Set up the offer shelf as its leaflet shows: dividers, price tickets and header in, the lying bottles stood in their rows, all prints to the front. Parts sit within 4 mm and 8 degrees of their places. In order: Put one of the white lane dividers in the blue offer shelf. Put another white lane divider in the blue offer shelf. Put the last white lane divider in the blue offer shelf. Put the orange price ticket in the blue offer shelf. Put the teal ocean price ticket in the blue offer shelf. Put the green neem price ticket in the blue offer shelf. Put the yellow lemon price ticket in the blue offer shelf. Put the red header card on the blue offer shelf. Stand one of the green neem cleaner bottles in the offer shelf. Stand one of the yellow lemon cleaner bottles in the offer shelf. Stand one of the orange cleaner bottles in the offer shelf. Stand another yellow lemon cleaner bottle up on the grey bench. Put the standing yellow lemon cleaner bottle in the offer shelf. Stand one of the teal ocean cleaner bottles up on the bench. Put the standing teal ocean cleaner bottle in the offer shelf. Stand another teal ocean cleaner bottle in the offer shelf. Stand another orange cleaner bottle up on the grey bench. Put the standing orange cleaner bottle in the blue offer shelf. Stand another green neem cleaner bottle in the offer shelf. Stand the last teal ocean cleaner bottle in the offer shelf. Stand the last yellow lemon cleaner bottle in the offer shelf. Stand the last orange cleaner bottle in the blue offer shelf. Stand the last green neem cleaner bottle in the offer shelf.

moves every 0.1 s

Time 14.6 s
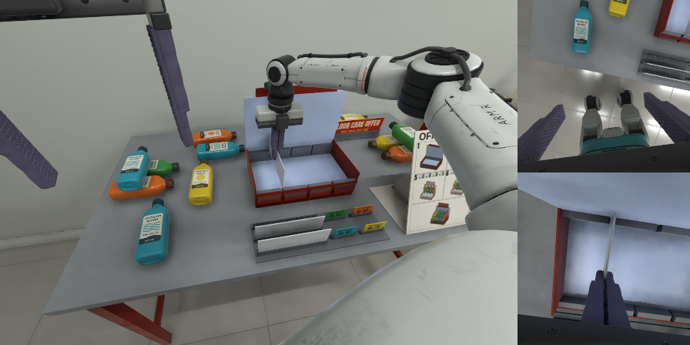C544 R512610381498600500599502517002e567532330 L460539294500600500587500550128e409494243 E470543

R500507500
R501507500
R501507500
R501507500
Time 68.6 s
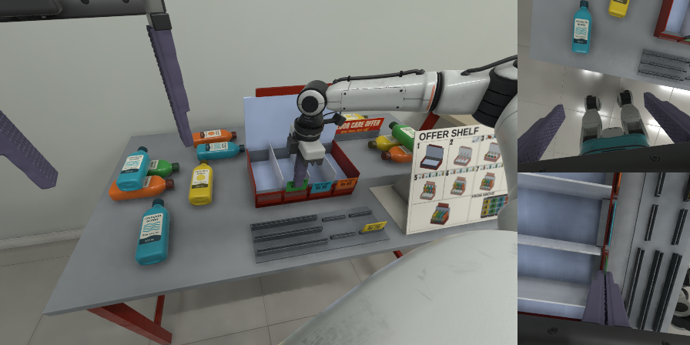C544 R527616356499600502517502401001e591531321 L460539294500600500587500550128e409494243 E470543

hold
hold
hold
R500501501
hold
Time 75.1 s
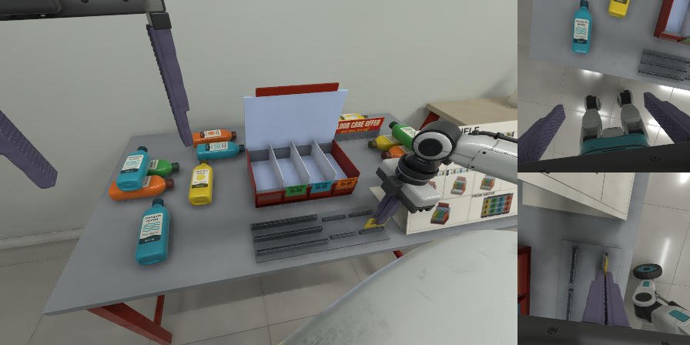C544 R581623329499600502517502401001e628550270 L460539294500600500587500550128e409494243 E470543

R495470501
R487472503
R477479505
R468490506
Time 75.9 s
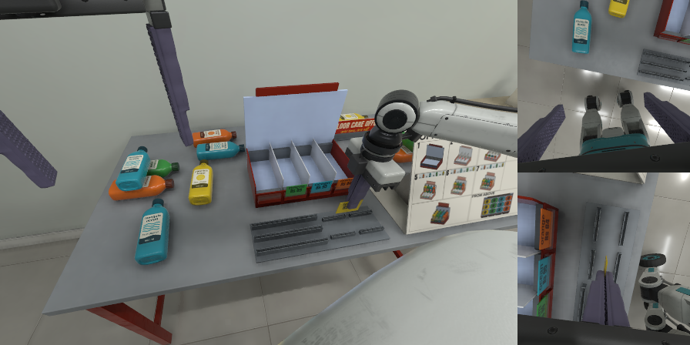C544 R557612333500600502517502401001e621542291 L460539294500600500587500550128e409494243 E470543

R462501506
R462500507e477484533
R462500507
R462500507e473484529
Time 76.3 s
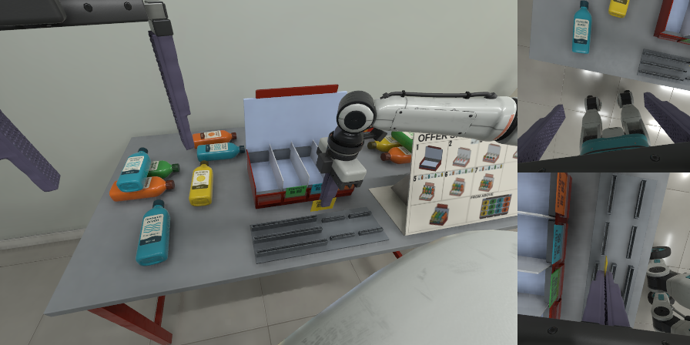C544 R540614336500600502517502401001e610537306 L460540294500600500587501550128e409494243 E470543

R462500508
R462499508
R462500507
R462500507
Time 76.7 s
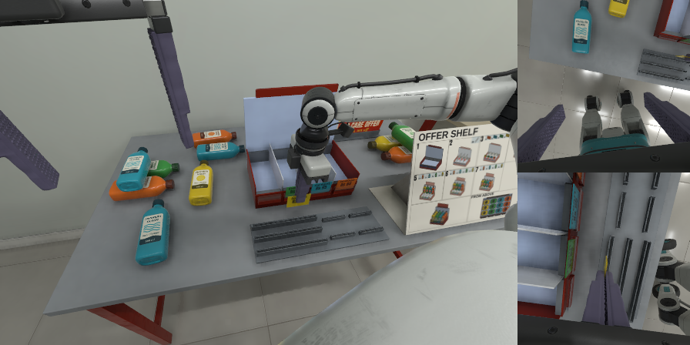C544 R524613340500600502517502401001e596532318 L460540294500600500587500550128e409494243 E470543

R462500508
R463500510e465492517
R469501514
R478502521
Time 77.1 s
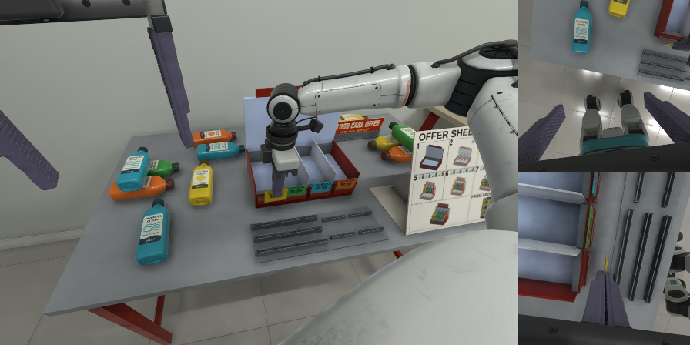C544 R509614345500600502517502401001e581529325 L460540294500600500587500550128e409494243 E470543

R487504523
R494506520
R497507513
R499506505
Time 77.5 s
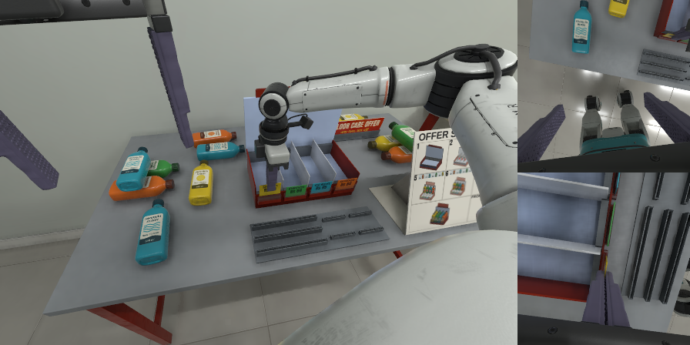C544 R506616352500600502517502401001e575530328 L460540294500600500587500550128e409494243 E470543

R499505501
hold
hold
hold
R501500500500501500500
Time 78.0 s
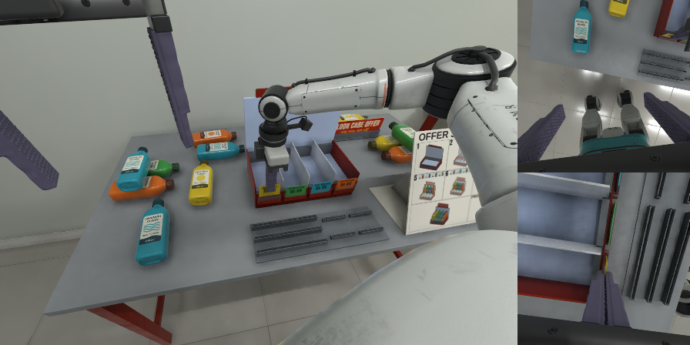C544 R506617352500600502517502401001e575531328 L460540294500600500587500550128e409494243 E470543

R501501500
R501503500
R500504500
R500505500
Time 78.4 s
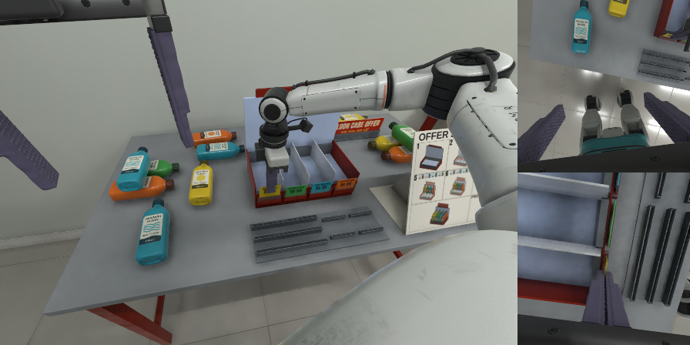C544 R507618352500600502516502401001e575531328 L460540294500600500587500550128e409494243 E470543

R500505500
R500505500
R500505500
R500505500
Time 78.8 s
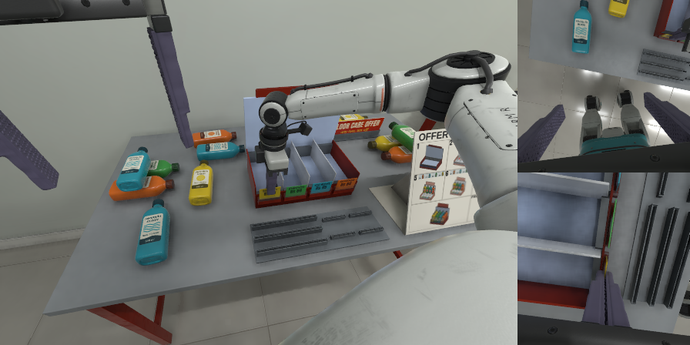C544 R507621352500600502516502401001e575532328 L460540294500600500587500550128e409494243 E470543

R500504500
R500503500
R500502500
hold
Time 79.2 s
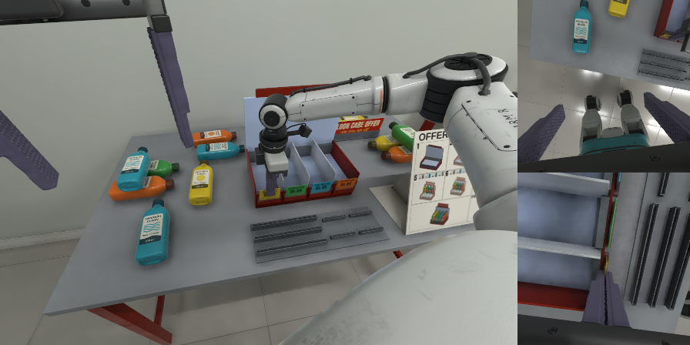C544 R507622352500600502516502401001e575533328 L460540294500600500587500550128e409494243 E470543

hold
hold
R500500500500500500515
hold
R500499500
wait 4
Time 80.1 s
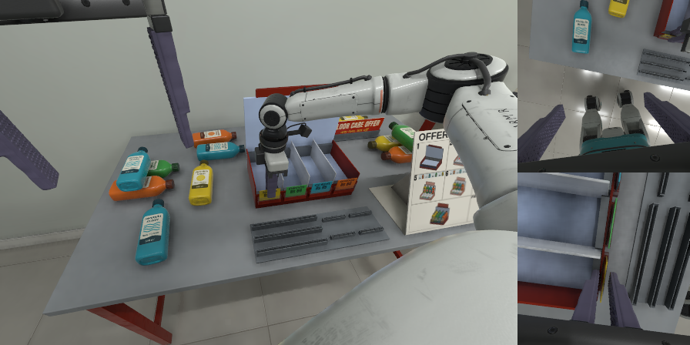C544 R507622352500600502516502401016e575533328 L460540294500600500587500550128e409494243 E470543

hold
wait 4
R500495500
R501488500e501492499
R500476501
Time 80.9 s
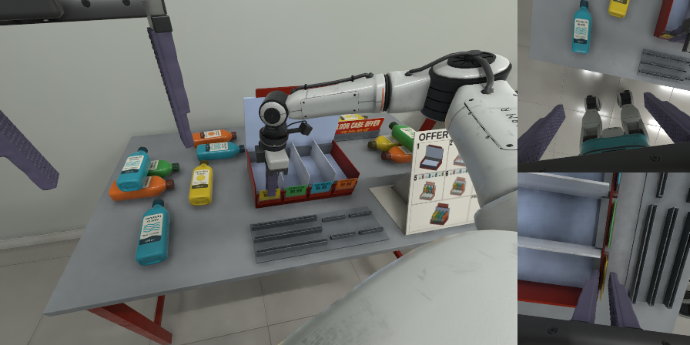C544 R507619352500600502516502401016e575531328 L460540294500600500587500550128e409494243 E470543

R500467500500499500500
R502466499500494500500
R505471497500488500500
R508481497500484500500
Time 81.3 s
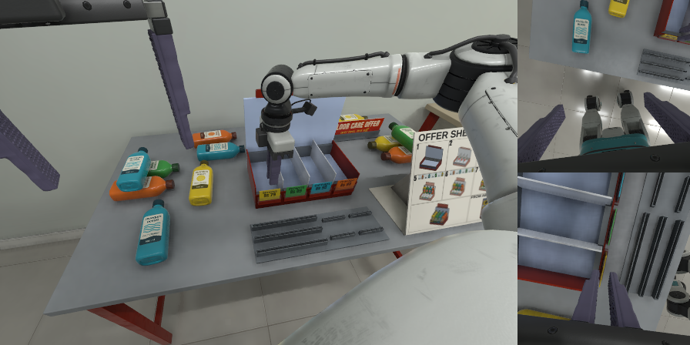C544 R508606352499600502525503403016e578527326 L460540294500600500587500550128e409494243 E470543

R508488497499482500514
R508491496499481499500
R508491496500481499500e507495496
R508490497500481500500
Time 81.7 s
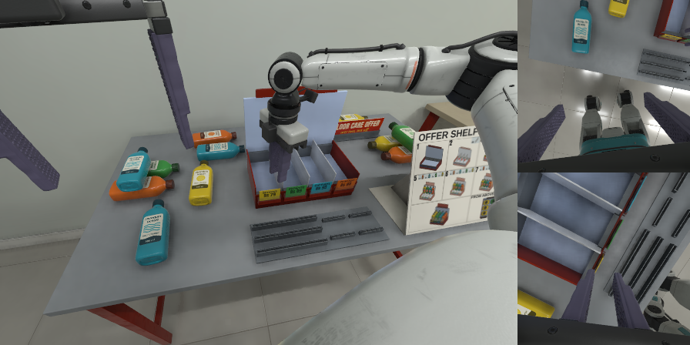C544 R511601350499600502551502414030e582526325 L460540294500600500587500550128e409494243 E470543

R509490497500481500500
R509491497500481500500
R508491497500482500500
R508491497500482499500
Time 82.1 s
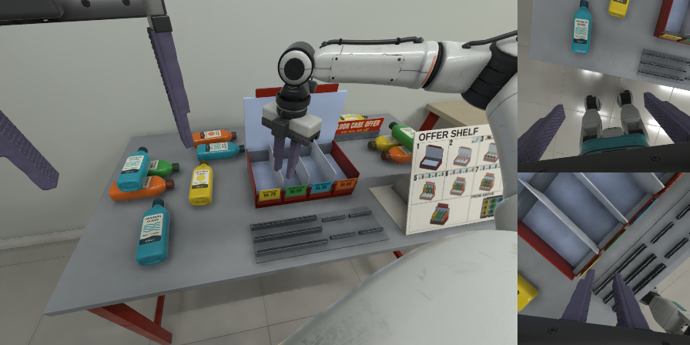C544 R515597349498600502573503432030e586525323 L460540294500600500587500550128e409494243 E470543

R507491497500481499500
R508491497500481500500
R508490496499482500500
R508491496499482500500e506496496
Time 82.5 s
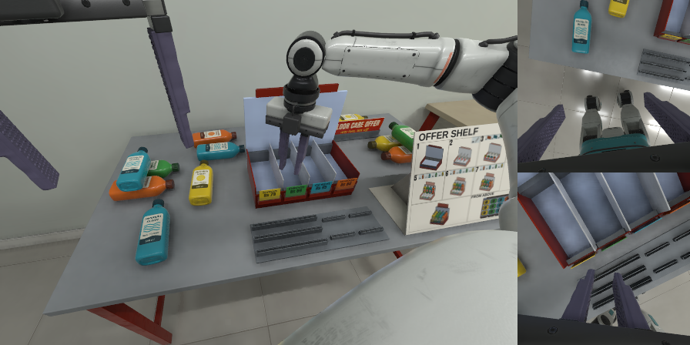C544 R519592348498600501590502456030e589525321 L460540294500600500587500550128e409494243 E470543

R508491497500481500500
R508491497501481500500
R507492497502482500500
R506492497502482501500
